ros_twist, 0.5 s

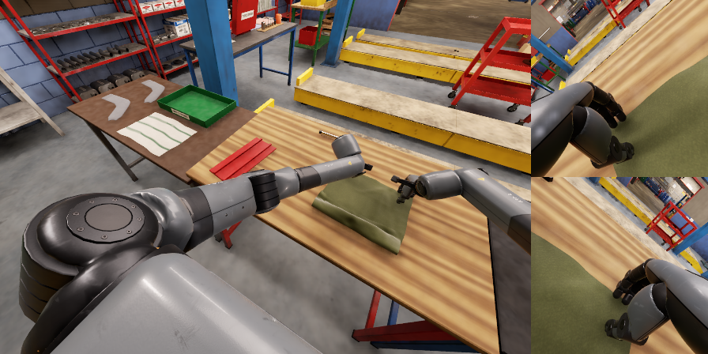R 743 -178 18, 3 0 -100, 100 -8 3, 33, tips 17 22 123, 26 72 124, 6 72 124, -15 72 121. L 761 42 20, 3 -1 -100, -100 9 -3, 34, tips 17 -22 123, 26 -72 125, 6 -72 125, -13 -40 67. Base. Camera 116 40 620, 55 34 -76, 52 -85 0

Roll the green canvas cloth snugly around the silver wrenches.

right_twist: {linear: {x: 0.001, y: 0.000, z: -0.011}, angular: {x: 0.00, y: 0.00, z: 0.00}}
right_gripper: {position: 0.033}
right_thumb: {thumb_x: 0.000, thumb_y: 0.000, thumb_z: 0.000}
right_index: {index_x: 0.000, index_y: 0.000, index_z: 0.000}
right_middle: {middle_x: 0.000, middle_y: 0.000, middle_z: 0.000}
right_ring: {ring_x: 0.000, ring_y: 0.000, ring_z: 0.000}
left_twist: {linear: {x: 0.000, y: 0.000, z: -0.013}, angular: {x: 0.00, y: 0.00, z: 0.00}}
left_gripper: {position: 0.034}
left_thumb: {thumb_x: 0.000, thumb_y: 0.000, thumb_z: 0.000}
left_index: {index_x: 0.000, index_y: 0.000, index_z: 0.000}
left_middle: {middle_x: 0.000, middle_y: 0.000, middle_z: 0.000}
left_ring: {ring_x: 0.000, ring_y: 0.000, ring_z: 0.000}
cmd_vel: {linear: {x: 0.000, y: 0.000}, angular: {z: 0.000}}
